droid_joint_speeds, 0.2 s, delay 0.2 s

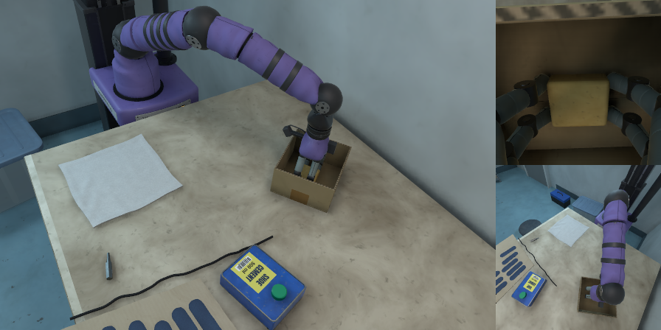R joints -8 58 29 59 -26 68 -86, 660 239 20, 2 1 -100, -51 86 0, 51, tips 18 -33 147, 18 34 146, -18 34 146, -18 -33 147. Torso joints 380. Camera 1158 -376 801, -55 44 -71, 56 83 8

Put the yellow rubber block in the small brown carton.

[0.00, 0.00, 0.00, 0.00, 0.00, 0.00, 0.00, 0.46, 0.000, -0.033, 0.000, 0.000, 0.029, 0.000, 0.000, 0.027, 0.000, 0.000, -0.032, 0.000, 0.000]
